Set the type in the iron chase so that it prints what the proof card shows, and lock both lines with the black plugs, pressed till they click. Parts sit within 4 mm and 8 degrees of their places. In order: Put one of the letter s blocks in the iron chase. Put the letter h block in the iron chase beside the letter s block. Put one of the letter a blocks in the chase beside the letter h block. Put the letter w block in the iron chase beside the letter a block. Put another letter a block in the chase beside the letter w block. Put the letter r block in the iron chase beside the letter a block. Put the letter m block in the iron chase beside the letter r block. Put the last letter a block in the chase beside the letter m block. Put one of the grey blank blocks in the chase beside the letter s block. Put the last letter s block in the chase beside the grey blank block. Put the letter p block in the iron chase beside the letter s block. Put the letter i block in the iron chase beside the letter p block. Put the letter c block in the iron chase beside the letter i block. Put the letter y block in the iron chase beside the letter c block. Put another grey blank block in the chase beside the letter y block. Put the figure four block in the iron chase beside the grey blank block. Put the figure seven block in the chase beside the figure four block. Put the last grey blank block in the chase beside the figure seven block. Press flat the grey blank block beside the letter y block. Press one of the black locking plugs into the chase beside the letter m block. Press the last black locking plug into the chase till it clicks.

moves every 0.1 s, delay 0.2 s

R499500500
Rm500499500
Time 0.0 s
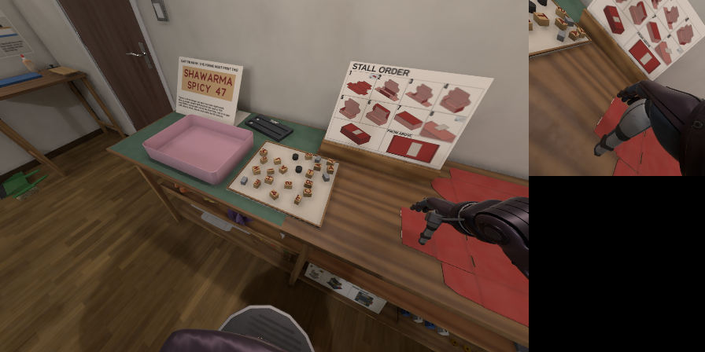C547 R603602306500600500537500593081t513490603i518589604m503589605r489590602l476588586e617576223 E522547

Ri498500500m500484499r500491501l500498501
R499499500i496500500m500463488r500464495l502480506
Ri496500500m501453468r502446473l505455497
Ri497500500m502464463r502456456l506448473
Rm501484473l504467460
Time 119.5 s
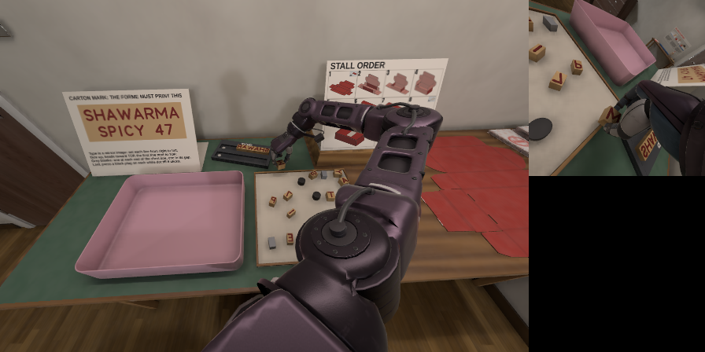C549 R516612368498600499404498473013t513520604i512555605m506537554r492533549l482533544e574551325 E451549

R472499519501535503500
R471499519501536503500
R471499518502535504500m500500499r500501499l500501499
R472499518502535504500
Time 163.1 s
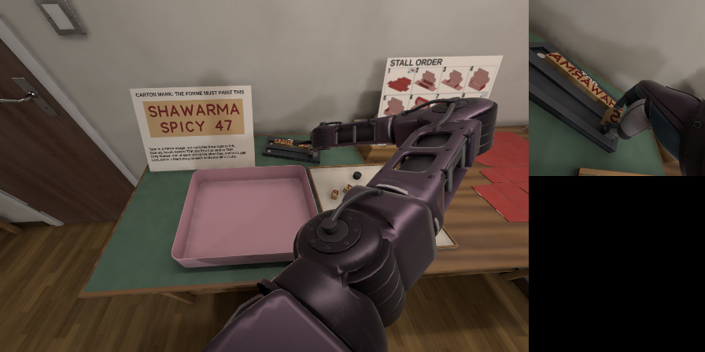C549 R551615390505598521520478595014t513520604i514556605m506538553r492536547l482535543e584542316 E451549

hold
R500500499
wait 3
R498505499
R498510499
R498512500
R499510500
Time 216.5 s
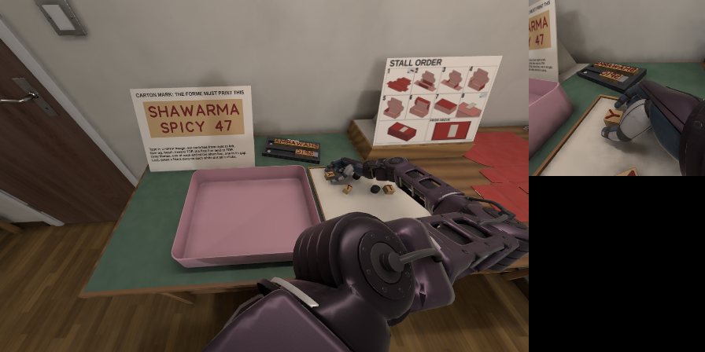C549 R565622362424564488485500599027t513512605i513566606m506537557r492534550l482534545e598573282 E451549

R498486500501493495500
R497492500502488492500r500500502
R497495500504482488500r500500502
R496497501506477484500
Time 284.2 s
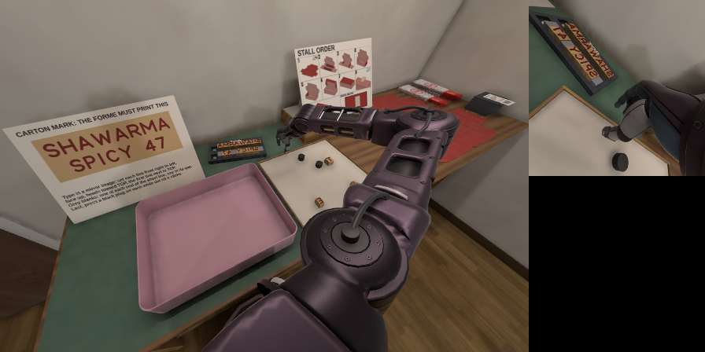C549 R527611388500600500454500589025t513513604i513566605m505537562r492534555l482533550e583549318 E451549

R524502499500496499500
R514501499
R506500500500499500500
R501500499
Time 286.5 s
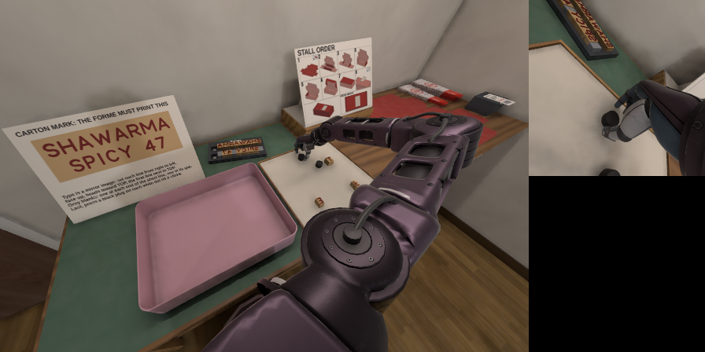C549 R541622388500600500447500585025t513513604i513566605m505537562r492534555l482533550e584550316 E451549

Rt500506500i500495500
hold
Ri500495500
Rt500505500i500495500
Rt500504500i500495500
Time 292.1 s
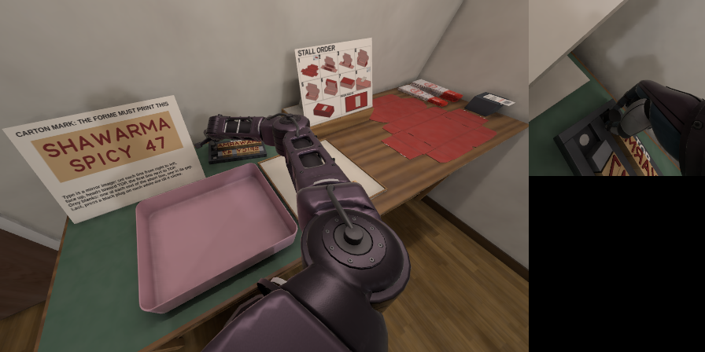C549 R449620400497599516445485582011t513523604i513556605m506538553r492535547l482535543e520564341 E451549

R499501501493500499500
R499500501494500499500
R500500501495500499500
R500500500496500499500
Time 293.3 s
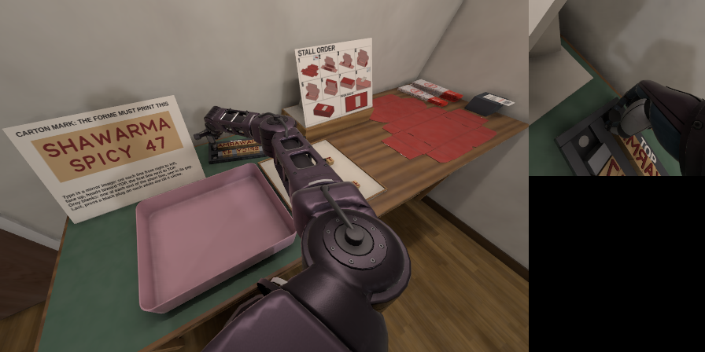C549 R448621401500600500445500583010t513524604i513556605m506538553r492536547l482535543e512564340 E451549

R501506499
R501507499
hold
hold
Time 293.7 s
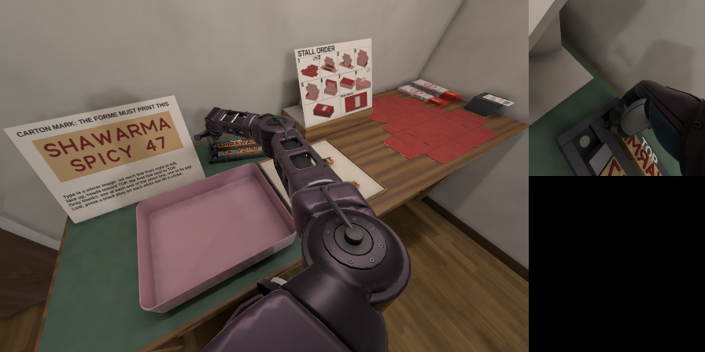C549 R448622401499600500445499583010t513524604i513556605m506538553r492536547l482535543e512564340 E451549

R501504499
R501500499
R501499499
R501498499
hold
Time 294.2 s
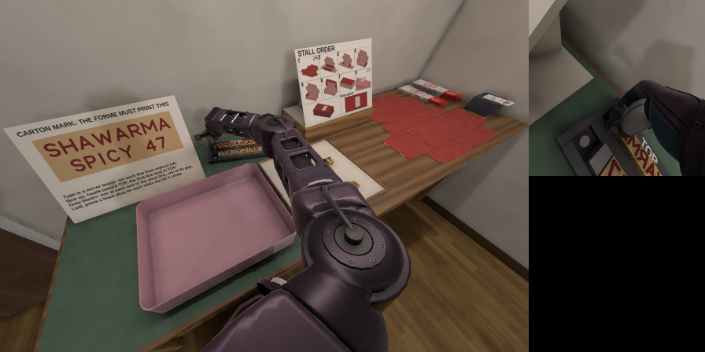C549 R448622401500600500445500583010t513524604i513556605m506538553r492536547l482535543e512564340 E451549

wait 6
R500497499
R500496499
hold
hold
hold
hold
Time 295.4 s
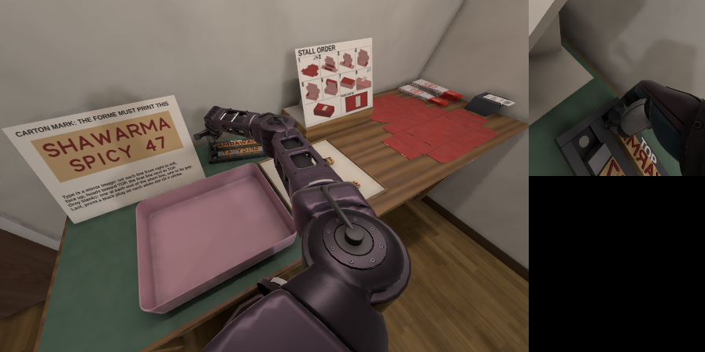C549 R448621401500600500445500583010t513524604i513555605m506538553r492536547l482535543e513564340 E451549

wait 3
Rt502521493i503480493
Rt500502500i500498500
Rt500498500i500502500
R501497498t500497500i500504500
Rt500491499i500509499m500500502r500500501l500500501
Rt500489499i500511499m500500505r500498503l500498502
Rt500493500i500506500r500497504l501498505
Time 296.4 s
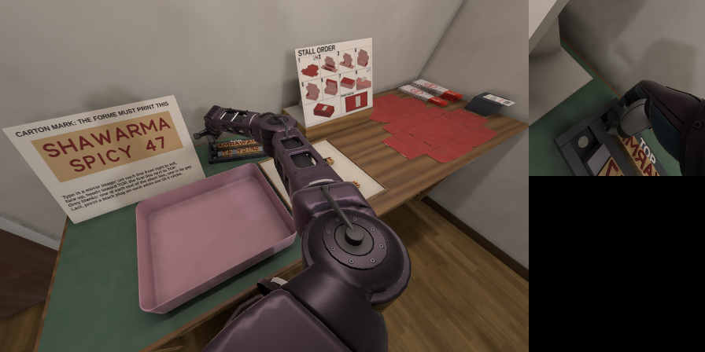C549 R448620401500600500445500583015t513520605i513559605m506538553r492536547l482535543e513564340 E451549

Rt500498500m500500505r500499505l500499503
R500493498m500500504r500500503
R500478498i500499500m500499504r500500503l500500501e504487503
R502471499
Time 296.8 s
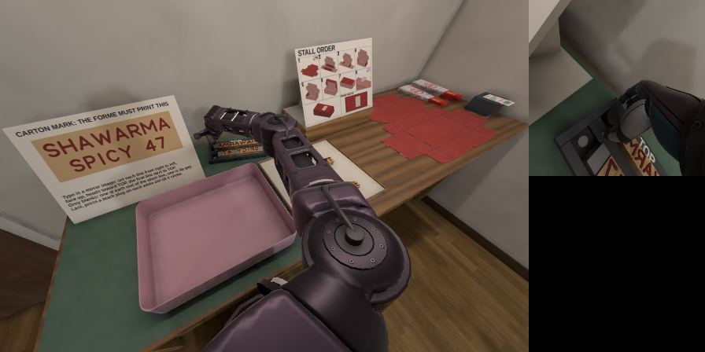C549 R448621401500600500445500583028t513512604i513567605m506537558r492534551l482533547e513564340 E451549

R504478498r500500502l500500501
R510491496m500500501l500500501
R521497494500501500500r500500501l500500501
R535498491500502500500l501499502
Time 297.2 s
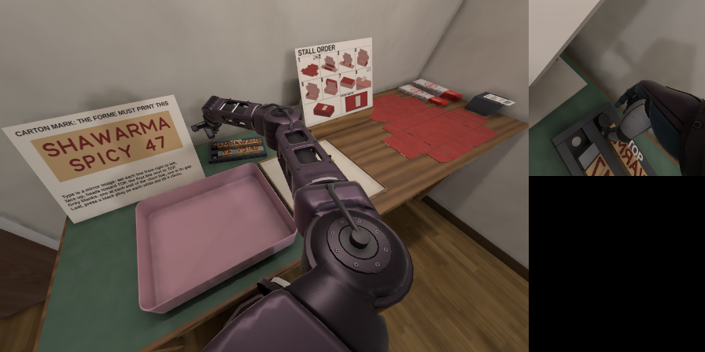C549 R449612401500600500445500583026t513512604i513566605m506536562r492534554l482533548e515559341 E451549

R550498488500502500500
R560499486500503500500
R567500483500503500500
R570501482499503500500
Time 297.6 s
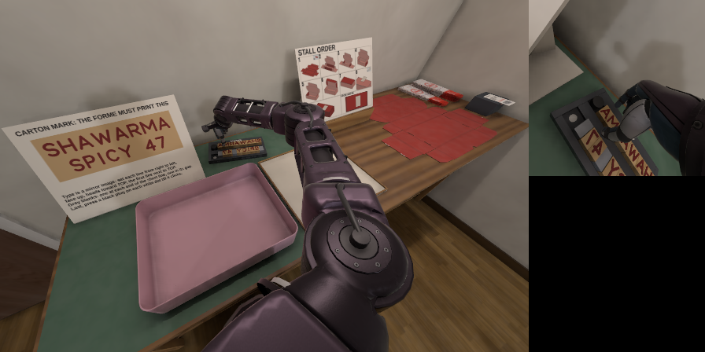C549 R461612398500600500447500585026t513512604i513566605m506537562r492534555l482533550e530557342 E451549

R571501483499503500500
R571500484499503500500
R572501484499503500500
R573501483499503500500
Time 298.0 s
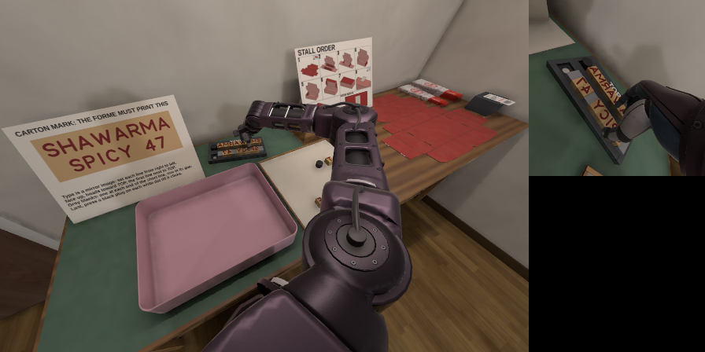C549 R488612392500600501450499587026t513512604i513566605m506537562r492534555l482532550e556556336 E451549

R572501483499503499500
R572500483500504499500e544489461
R571499484500504500500e539491459
R569499484499503500500e533493460
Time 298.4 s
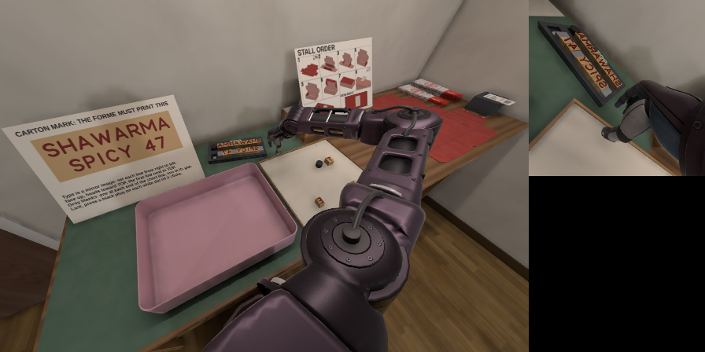C549 R517612386500600500454500589026t513512604i513566605m506537562r492534555l482532550e577551323 E451549

R562499485499503500500
R554500488
R543500491500502499500
R531500494
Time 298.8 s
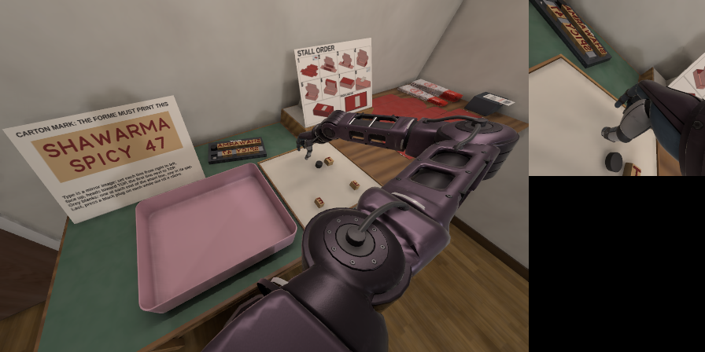C549 R546613380500600500459500591026t513512604i513566605m506537562r492534555l482532550e592547304 E451549

R519500496500501500500
R510500497500501500500
hold
hold
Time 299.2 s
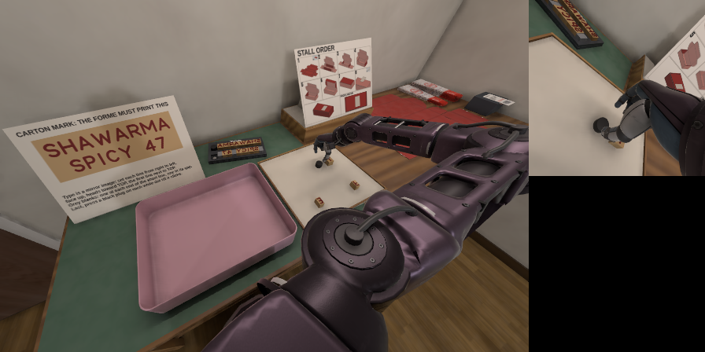C549 R558613378500600500460500592026t513512604i513566605m506537562r492534555l482532550e595546300 E451549

hold
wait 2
R498500500
R497500501
hold
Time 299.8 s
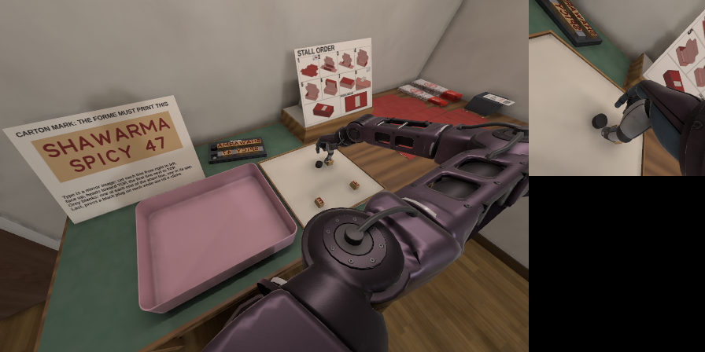C549 R559613377500600500461500592026t513512604i513566605m506537562r492534555l482532550e595545299 E451549

R498500500
hold
hold
R498511499
R498522498
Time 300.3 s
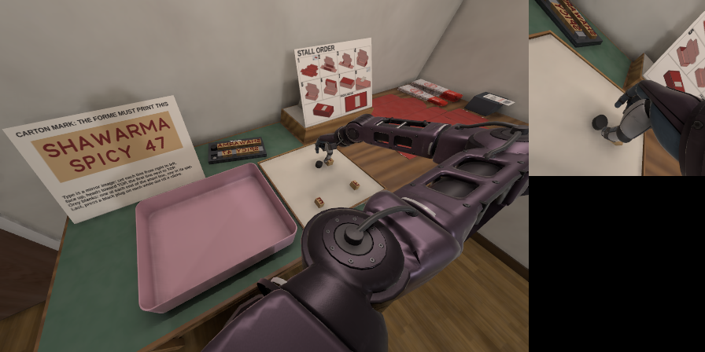C549 R558613378500600500461500592026t513512604i513566605m506537562r492534555l482532550e595545300 E451549

R498524498
R498517499
R499509499
R499503499
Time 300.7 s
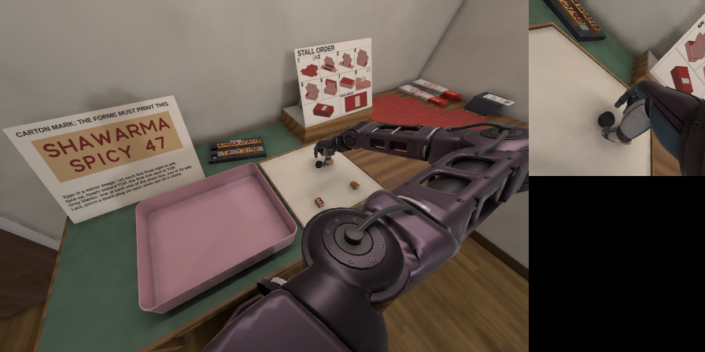C549 R558619377500600500461500592026t513512604i513566605m506537562r492534555l482532550e594546302 E451549

hold
hold
Rt500505500i500495500
hold
hold
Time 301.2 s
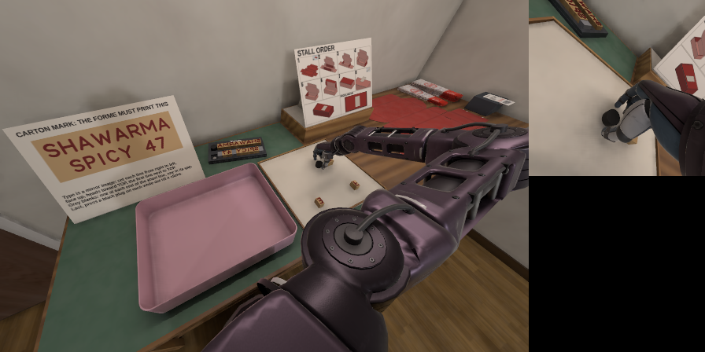C549 R558622377500600500461500592026t513512604i513566605m506537562r492534555l482532550e594547303 E451549

Rt500504500i500496500
Ri500496500
Rt500503500i500496500
Rt499503500i500496500
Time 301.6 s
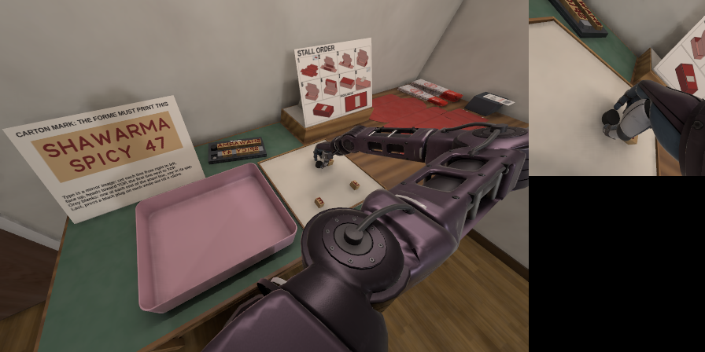C549 R558622377500600500461500592019t513517604i513561605m506537562r492534555l482532550e594547303 E451549

Rt499503500i500496500
Rt500501500i500498500
Rt501505499i501494499
Rt501512497i501488496m500500497r500500498l500500498
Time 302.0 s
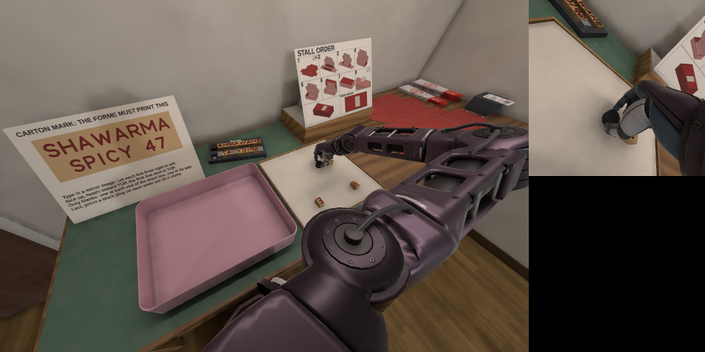C549 R558622377500600500461500592014t513520604i513557605m506537562r492534555l482532550e594547303 E451549

Rt501518495i502483494
R499492499r500500497l501500498
R498477499t502518495i503484495m500500497l501500498e504497492
R497471499t502518495r500500498e504497492
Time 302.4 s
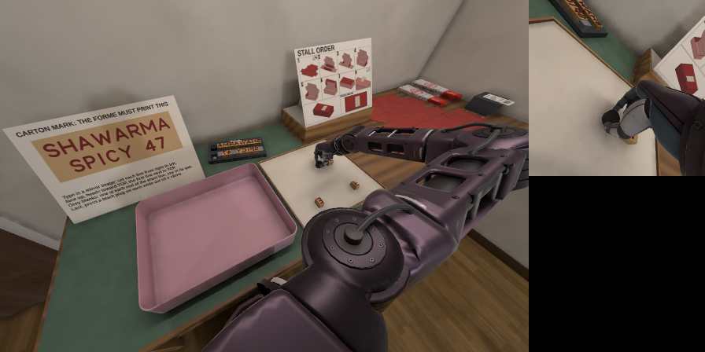C549 R558622377500600500461500592012t513521604i513555605m506537560r492534554l482532549e594547303 E451549

R494477499m500500497r500500498l500500498e502499496
R488489501m500500497r500500498l500500498
R477495502501501500500
R462498504502502501500m500500498r500500498l500501498
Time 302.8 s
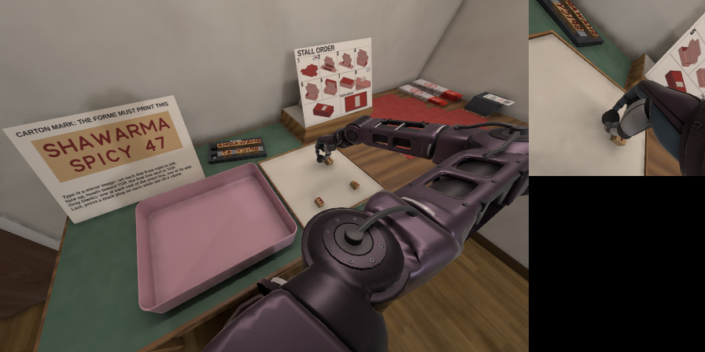C549 R557613377500600500461500592012t513522604i513555605m506537557r492534552l483533547e595546300 E451549

R448499505503503501500
R439500506503503501500m500501498r500501498
R434500507504503501500
R431498508504504502500
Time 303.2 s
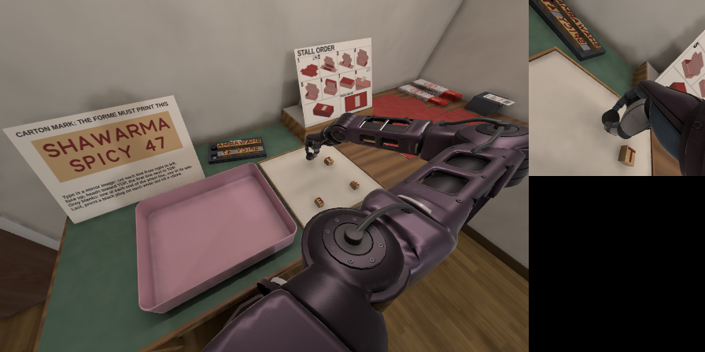C549 R541612379499600503464497593012t513522604i513555605m506537554r492534549l482533544e590547309 E451549

R429495508504504502500
R429491507504504502500r499501499l500501499
R430485506505504501500
R431489506505504501500
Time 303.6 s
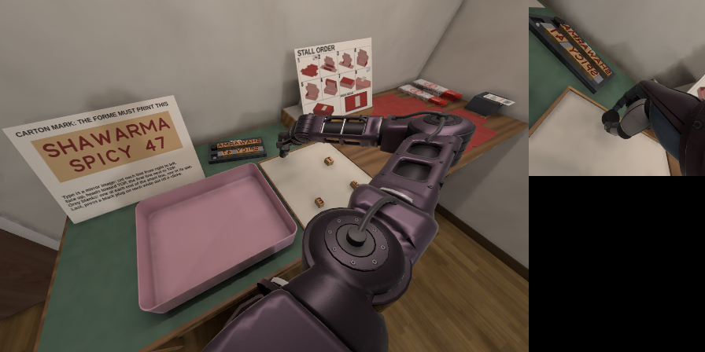C549 R518611382497600507468492594012t513522604i513555605m506538553r492534548l482533544e581551320 E451549

R431502506504503501500
R431512505504503501500e438508530
R431512505504504501500
R434506505505504501500
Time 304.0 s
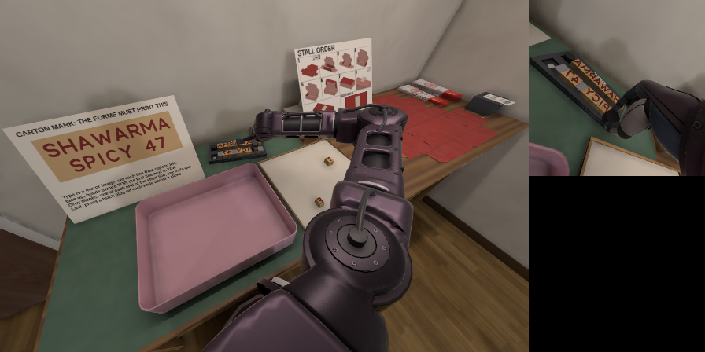C549 R490608385496599513473487595012t513522604i513555605m506538553r491535548l482534543e561554334 E451549

R440504504504503501500
R449503504504503501500
R459504504503502501500
R470506502
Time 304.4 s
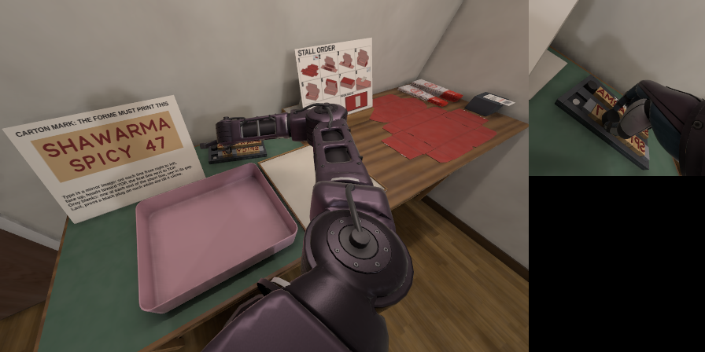C549 R465612387496598518478481596012t513522604i513555605m506538553r491535548l482534543e537558341 E451549

R482506500502501501500
R491503499
hold
hold
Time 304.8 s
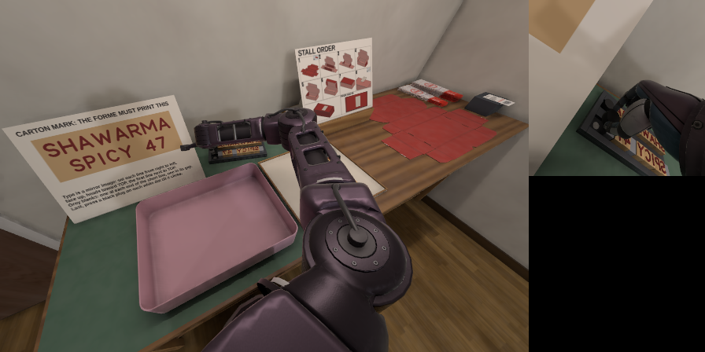C549 R451614388495598521480478596012t513522604i513555605m506538553r491535548l482534543e523561341 E451549

hold
Rt503517495r500501499l500501500
hold
R502499498
hold
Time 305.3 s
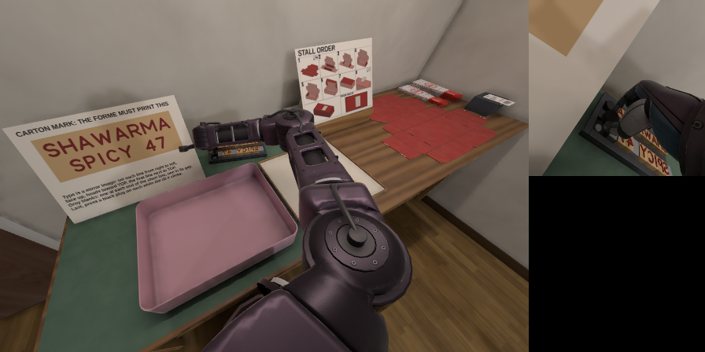C549 R451614388495597522481478595012t513522604i514555605m506538553r491536547l482535543e522561341 E451549

hold
hold
R499505498
R498510498e495500500
R500510498e497501500
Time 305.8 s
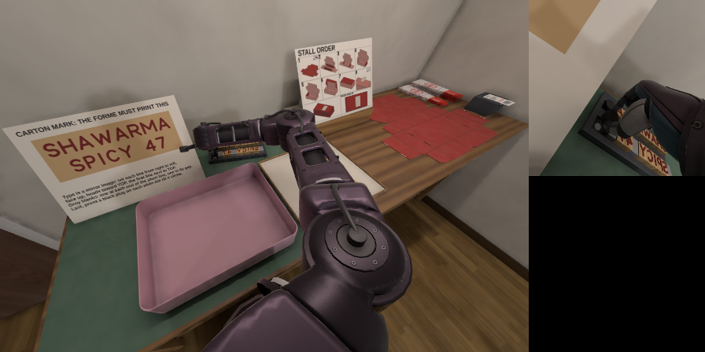C549 R451614388495597522481478595012t514522604i513555605m506538553r491536547l482535543e523561341 E451549

R502505499
R503504499
R502503498
R501503496
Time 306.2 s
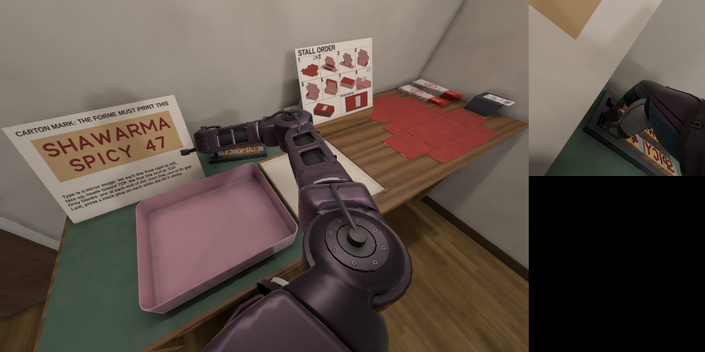C549 R451618388495597522480478595012t514522604i513555605m506538553r491536547l482535543e522562341 E451549

R501501495499500499500
R500501499493500498500
R498503502486500497500
R497504504484500497500
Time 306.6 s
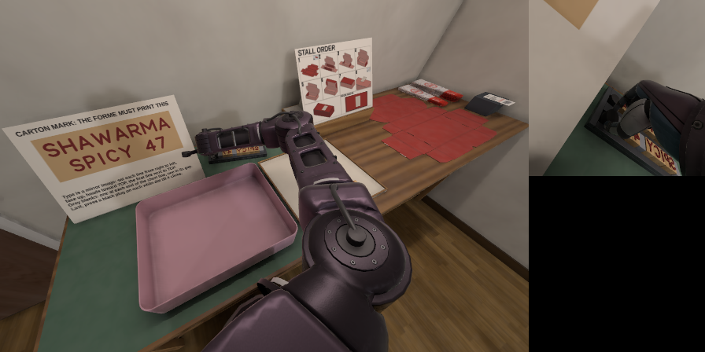C549 R452619387495598522481478596012t514522604i513556605m506538553r491536547l482535543e523562341 E451549

R497502504486500497500
R499500502491500498500
hold
hold
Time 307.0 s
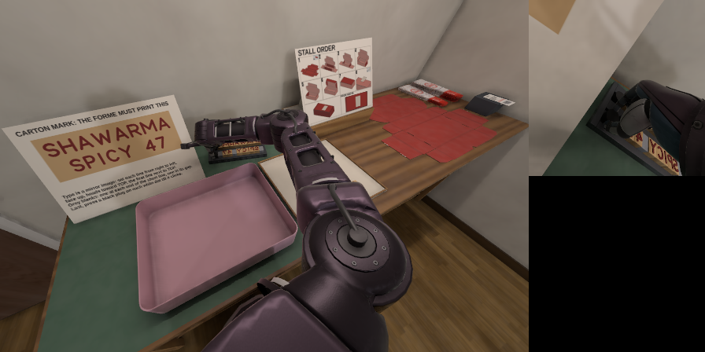C549 R451620388500600503480497598012t514522604i513556605m506538553r491536547l482535543e519561341 E451549

R500500499
hold
R500501499t502525491i504474489
R499502500t503532485i506467483
R499504500t503533485
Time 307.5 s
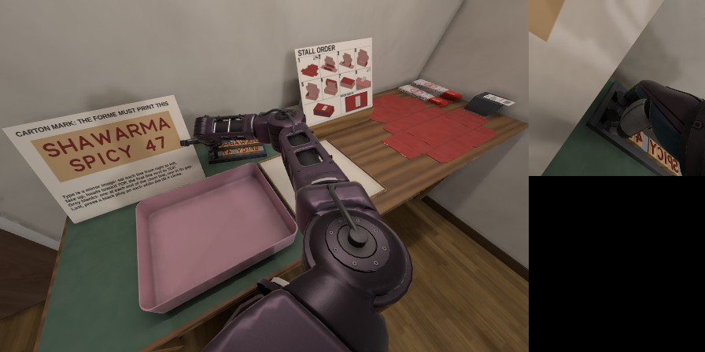C549 R451620389500600500480500598012t514522604i513556605m506538553r491536547l482535543e518561341 E451549

R499505500t503535483i507467482
R499507500
R499508500
R499508500
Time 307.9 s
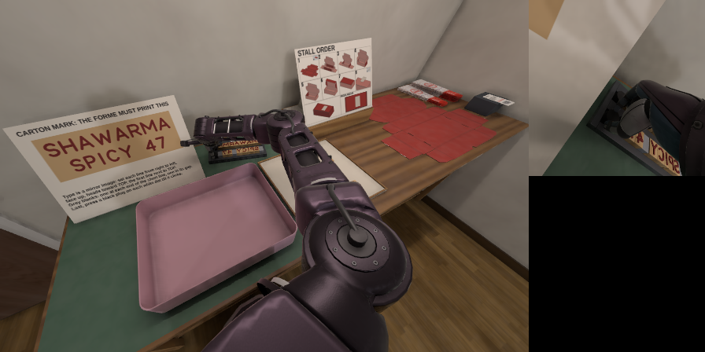C549 R450621389500600500480500598011t514523604i513555605m506538553r491536547l482535543e517561341 E451549

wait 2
R500504500
R500501500
R501499500
R501498500
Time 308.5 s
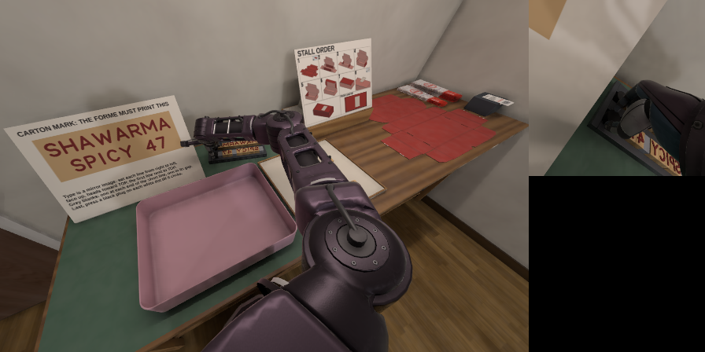C549 R450621390500600500480500598011t513523604i513555605m506538553r491536547l482535543e517562342 E451549

hold
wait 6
R501497499
R501496499
hold
